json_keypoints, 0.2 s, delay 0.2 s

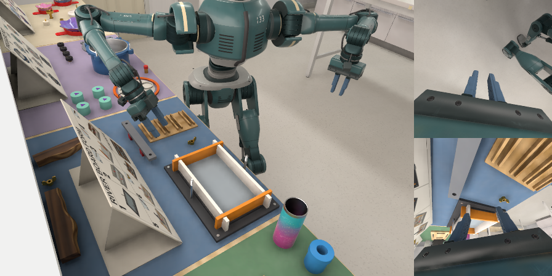R 337 -345 104, 32 48 -82, -86 51 -3, 58. L 322 329 170, 0 0 -100, -82 -58 0, 22. Base. Camera 1131 -419 733, -73 22 -65, 25 97 5
{"right": {"points": [299.2, -402.4, 202.2, 370.6, -364.7, 105.2, 303.6, -324.9, 102.7]}, "left": {"points": [321.5, 329.4, 289.7, 304.6, 317.0, 169.6, 339.3, 341.5, 169.7]}, "base": [0.0, 0.0, 0.000]}

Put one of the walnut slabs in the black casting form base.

{"right": {"points": [209.5, -493.4, 189.6, 298.1, -487.2, 97.3, 247.6, -413.3, 97.2]}, "left": {"points": [321.4, 329.6, 289.6, 304.5, 317.4, 169.5, 339.2, 341.8, 169.7]}}
